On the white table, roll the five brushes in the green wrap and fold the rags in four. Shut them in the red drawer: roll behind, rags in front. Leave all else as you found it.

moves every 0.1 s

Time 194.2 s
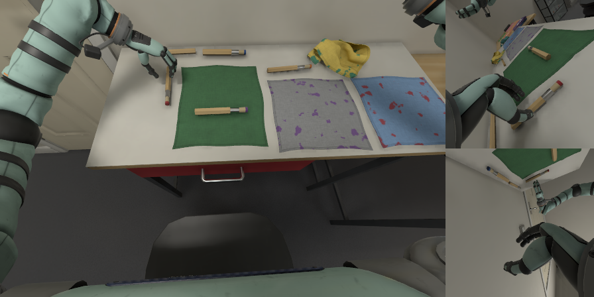C566 R552524354486471595402519491045t513511605i518568605m503568605e630536255 L457585347507600501401507490030t513482604i518440605m503440605e400565286 E497552

R443516515437492572500
R431521510434492565500
R433526506434498554500e466512552
R451531504440508540500e468506542
R474532503450517526500e474506530 L500498498
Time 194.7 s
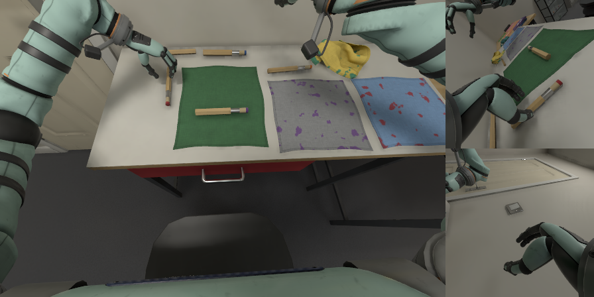C566 R522541360472562573438430536045t513511605i518568605m503568605e615545282 L457586347508600501401508490030t513482604i518440605m503440605e401565285 E497552

R493533502460521516500e478509522
R504531499467522509500e482511516
R509530496471522504500e483512514
R510526493474521501500e484511512
R510523490477519499500e484511511
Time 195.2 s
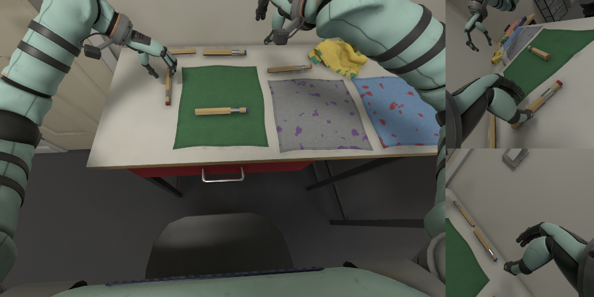C566 R525560358483592535472461588045t513511605i518568605m503568605e605551291 L457586347508600501401508490030t513482604i518440605m503440605e400565285 E497552

R510519488481516498500e485510509
R509516488484514496500e487510508
R509513489487512495500e487508508
R508509490489510495500e489508506
R507506491492508496500e490507505
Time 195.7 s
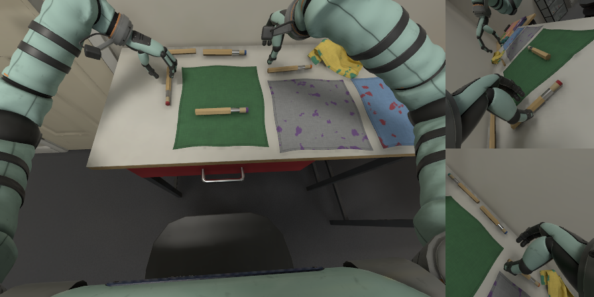C566 R530569351494599512492487599045t513511605i518568605m503568605e599556295 L457586347508600501401508490030t513482604i518440605m503440605e400565285 E497552

R506504492494506496500e491506504
R505503494495505496500e493505504
R503501496497503497500e494503503
R502500497e496502502
R501498498500501499500e498502501
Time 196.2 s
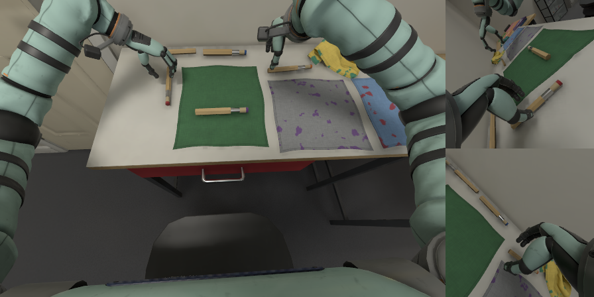C566 R532570349500600507498493600045t513511605i518568605m503568605e597557296 L457586347508600501401508490030t513482604i518440605m503440605e400565285 E497552

hold
hold
hold
R490502510t500501500i500499500m500499500
R480506522t500502500i500498500m500498500
R476507526t500505500i500497500m500499500
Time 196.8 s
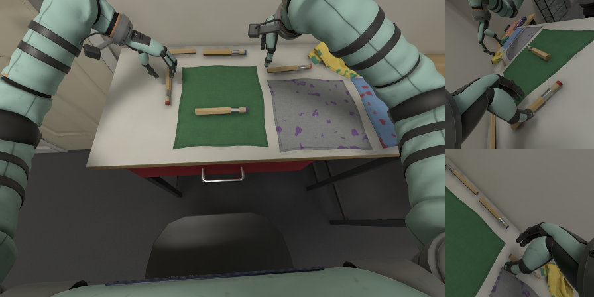C566 R528572354500600506498494600044t513511605i518567605m504567605e591558299 L457585347507600501401508490030t513482604i518440605m503440605e400565286 E497552

R476507527t500502500i500498500m500498500
R475506526t500504500i500497500
R474506525t500510498i500493499m500496499
R473507525501500501500t500501500i500499500m500499500
R475508525t500506499i500496500m500497500
